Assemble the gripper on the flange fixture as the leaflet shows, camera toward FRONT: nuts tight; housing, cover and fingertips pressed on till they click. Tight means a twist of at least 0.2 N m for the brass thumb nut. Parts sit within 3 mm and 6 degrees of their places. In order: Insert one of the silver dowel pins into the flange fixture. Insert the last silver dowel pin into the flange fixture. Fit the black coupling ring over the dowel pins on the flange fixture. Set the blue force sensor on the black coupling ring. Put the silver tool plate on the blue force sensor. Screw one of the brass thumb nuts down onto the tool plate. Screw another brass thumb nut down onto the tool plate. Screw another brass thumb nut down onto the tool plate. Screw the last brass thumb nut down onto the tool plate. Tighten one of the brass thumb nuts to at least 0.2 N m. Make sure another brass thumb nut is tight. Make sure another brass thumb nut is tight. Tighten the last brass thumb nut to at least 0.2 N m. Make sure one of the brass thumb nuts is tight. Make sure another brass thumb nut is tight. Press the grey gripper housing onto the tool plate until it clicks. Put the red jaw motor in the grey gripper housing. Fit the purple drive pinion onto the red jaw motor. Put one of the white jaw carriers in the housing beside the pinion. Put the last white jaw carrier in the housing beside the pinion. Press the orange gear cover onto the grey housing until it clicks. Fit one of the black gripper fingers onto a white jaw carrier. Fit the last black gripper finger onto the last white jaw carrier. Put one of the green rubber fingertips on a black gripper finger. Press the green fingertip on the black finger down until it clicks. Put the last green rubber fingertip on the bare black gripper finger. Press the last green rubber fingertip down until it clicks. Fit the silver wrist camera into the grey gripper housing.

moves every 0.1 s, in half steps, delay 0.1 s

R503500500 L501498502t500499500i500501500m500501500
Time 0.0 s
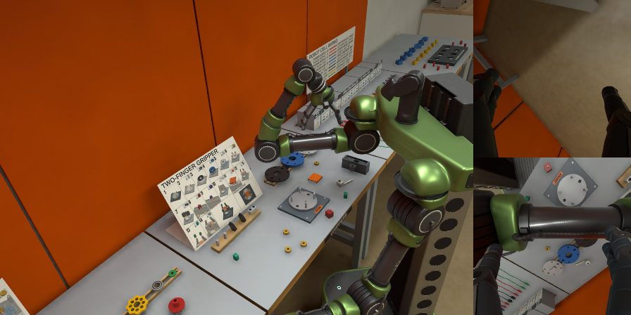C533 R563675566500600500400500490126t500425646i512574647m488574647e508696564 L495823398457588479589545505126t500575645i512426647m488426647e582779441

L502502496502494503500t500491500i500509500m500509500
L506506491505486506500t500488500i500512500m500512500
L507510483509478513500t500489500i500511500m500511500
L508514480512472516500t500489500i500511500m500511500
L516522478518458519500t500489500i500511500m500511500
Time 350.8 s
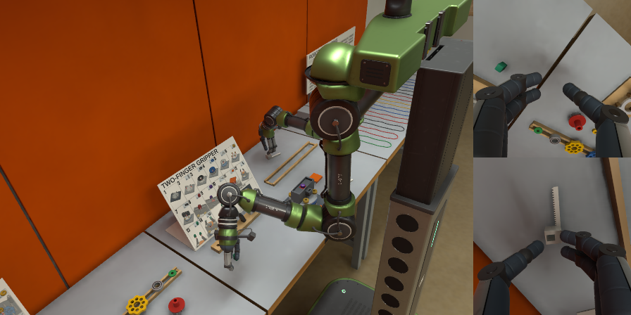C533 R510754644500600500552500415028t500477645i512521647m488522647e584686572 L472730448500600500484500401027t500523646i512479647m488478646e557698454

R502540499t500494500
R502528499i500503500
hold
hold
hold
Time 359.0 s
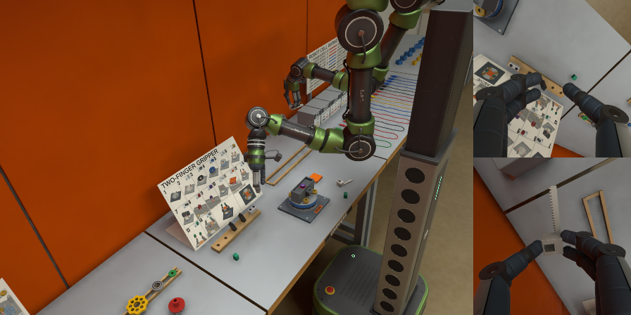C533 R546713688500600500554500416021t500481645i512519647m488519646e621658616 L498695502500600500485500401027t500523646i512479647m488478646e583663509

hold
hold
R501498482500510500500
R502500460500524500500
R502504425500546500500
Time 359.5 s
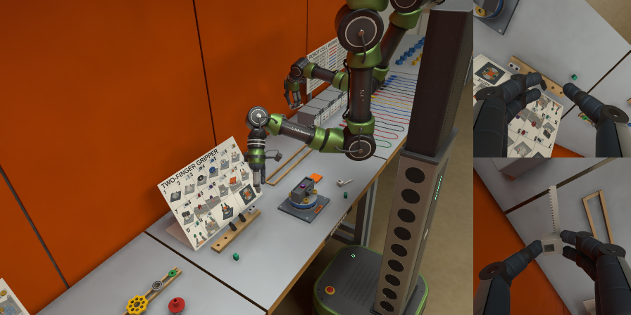C533 R546713686500600499550500413021t500481646i512518646m488519646e622658615 L498695501500600500485500401027t500523646i512479647m488478646e583663509

R504506392500564500500
R503508362500584500500
R503510342502598499500
R501510331502606499500
R500512329502608499500
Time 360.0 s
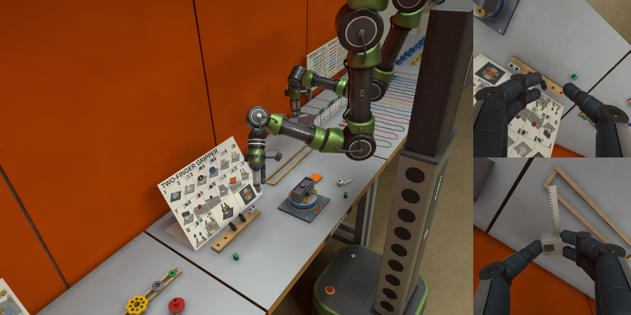C533 R547715660499600500497500400021t500481646i512518646m488519646e625660605 L498695502500600500485500401027t500523646i512479647m488478646e583663509

R492512335501602504500
R482514346499594508500
R457516355496582521500
R433520361494574531500
R422522360488574540500
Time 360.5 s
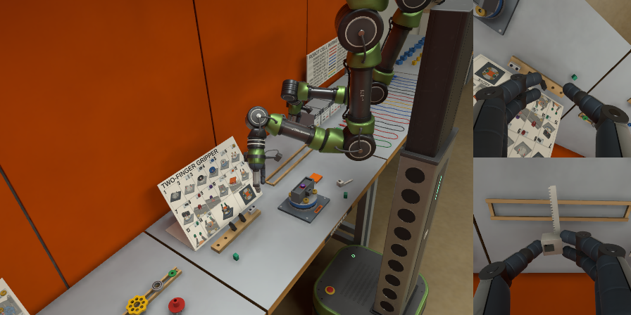C533 R541718629490599502439495421021t500481646i512518646m488519646e621660600 L498695502500600500485500401027t500523646i512479647m488478646e583663509

R423524354481578541500
R435524344473588537500
R450522338464598529500
R474520332458608518500
R495518330457612506500
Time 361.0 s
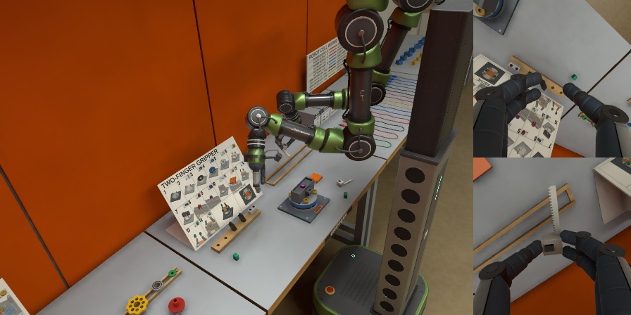C533 R527723599467594501409469472021t500481646i512518646m488519646e616659596 L497695501500600500485500401027t500523646i512479647m488478646e583663509

R516516334458610492500
R535512342461604483500
R552510359469590474500
R568508380477574465500
R578508402486558460500
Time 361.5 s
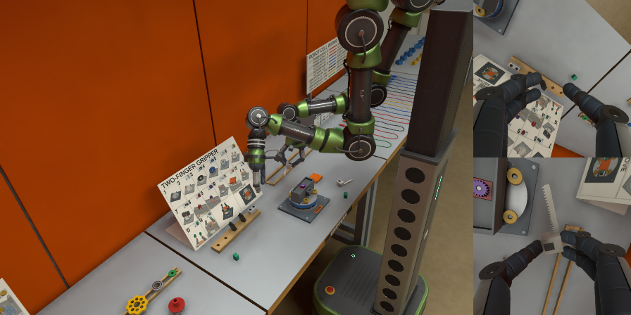C533 R534726569477597500412479542020t500481646i512518646m488519646e616658591 L497695501500600500485500401027t500523646i512479647m488478646e583663509

R583508421493544459500
R569510443497530467500t500508497i500494498
R553512461499520476500
R531510478499510486500t500507498i500495499m500495498
Rt500505498i500496499m500496498
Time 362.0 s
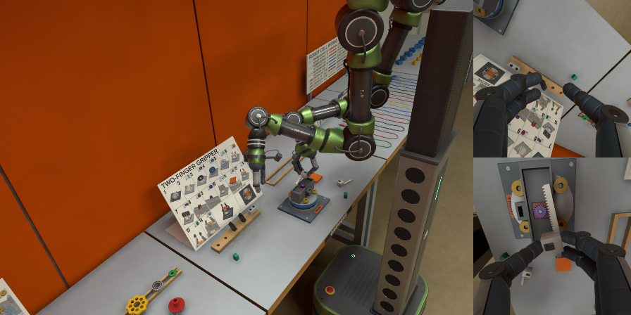C533 R547728558499600501421498561020t500481645i512518646m488519646e616659589 L498695501500600500485500401027t500523646i512479647m488478646e583663509

hold
hold
Rt500505499
hold
hold
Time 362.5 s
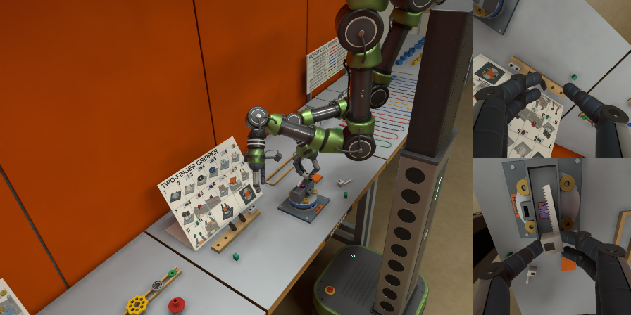C533 R547729557500600501421500561021t500481645i512518646m488519646e616658589 L497695501500600500485500401027t500523646i512479647m488478646e583663509

hold
R504498502
hold
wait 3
R503498500498504501500
R506500501498508504500
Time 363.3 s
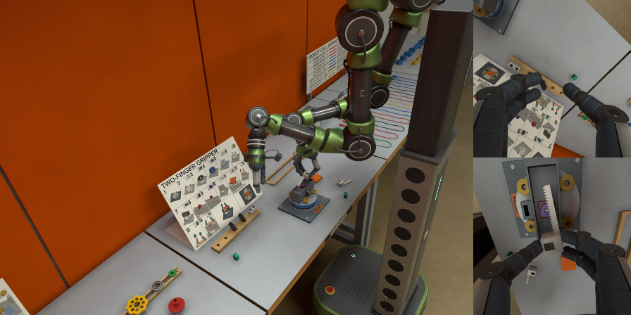C533 R548729558500600501421500561021t500481646i512518646m488519646e617659589 L497695501500600500485500401027t500523646i512479647m488478646e583663509

R507500502495514507500
R507500502495516509500
R507502502495516507500
R506506501497510505500
R506510501
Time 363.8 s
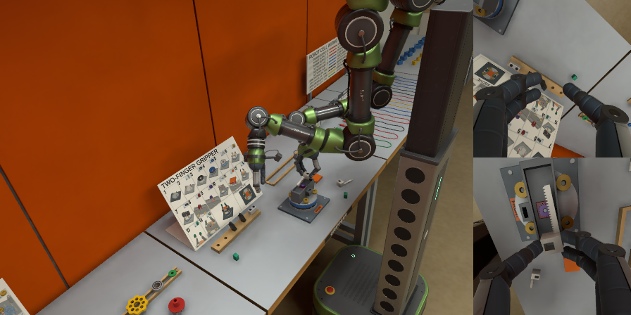C533 R548729558496600498427498568021t500481646i512518646m488519646e621660591 L498695501500600500485500401027t500523646i512479647m488478646e583663509

R503512500
R501512502
R501512502
R503512500
R503512500
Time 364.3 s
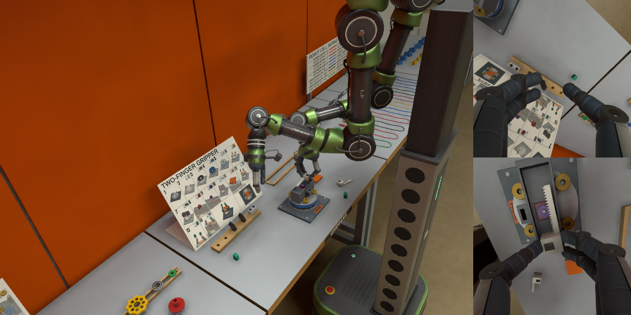C533 R548731558495600498428498569021t500481646i512518646m488519646e621660591 L497695501500600500485500401027t500523646i512479647m488478646e583663509

R503512500
R503514500t500507498m500497500
R503514500t500508497i500495499m500496499
Rt500506498i500496499m500496499
R503498500t500506498
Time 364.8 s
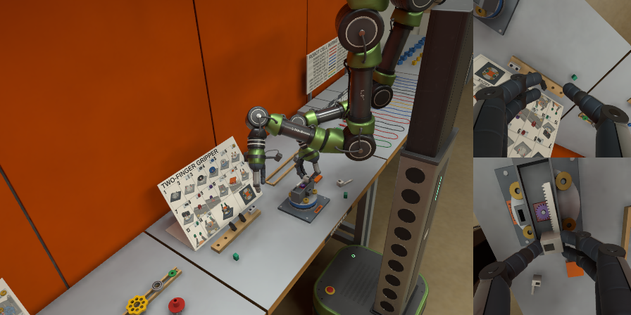C533 R548733558495600497428498569020t500481645i512518646m488519646e621660591 L498695501500600500485500401027t500523646i512479647m488478646e583663509

Ri500495499m500495499
hold
hold
hold
hold
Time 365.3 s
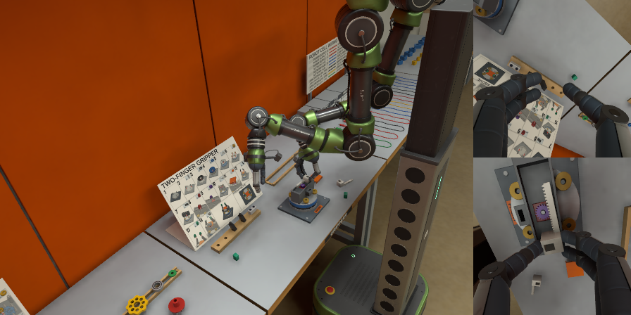C533 R548733558495600497428498569020t500481645i512518646m488519646e621660591 L497695501500600500485500401027t500523646i512479647m488478646e583663509

R503500500502500499500
R502500499505504493500
R500500497510506490500
R500502497510506490500
R502504499
